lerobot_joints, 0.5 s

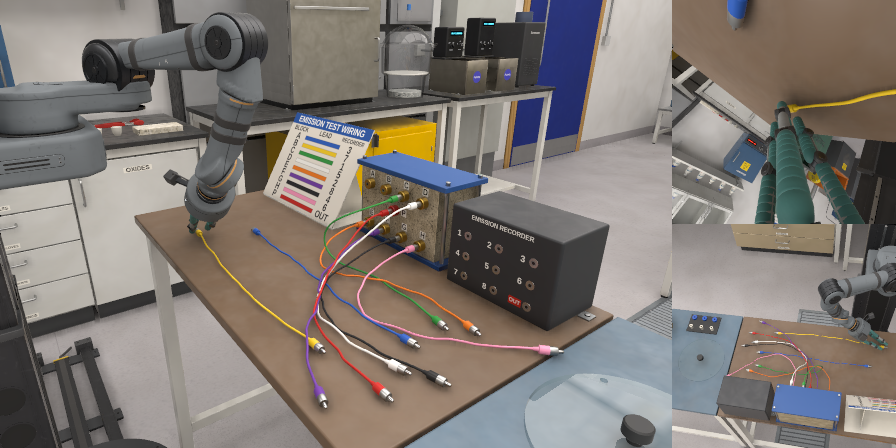R joints 2 58 73 130 43 38 -124, 349 23 35, 7 76 -64, -6 -64 -76, 28. Torso joints 927. Base. Camera 2 -1072 473, 53 77 -37, 82 -57 0
{"j1.pos": 2.1, "j2.pos": 58.4, "j3.pos": 73.2, "j4.pos": 129.8, "j5.pos": 43.4, "j6.pos": 38.3, "j7.pos": -124.1, "grip.pos": 22, "t1.pos": 927.1, "forward.pos": 0.0, "left.pos": 0.0, "turn_left.pos": 0.0}

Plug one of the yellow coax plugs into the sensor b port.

{"j1.pos": 0.9, "j2.pos": 59.8, "j3.pos": 76.6, "j4.pos": 127.2, "j5.pos": 44.9, "j6.pos": 37.8, "j7.pos": -125.3, "grip.pos": 0, "t1.pos": 927.0, "forward.pos": 0.0, "left.pos": -0.1, "turn_left.pos": 0.0}
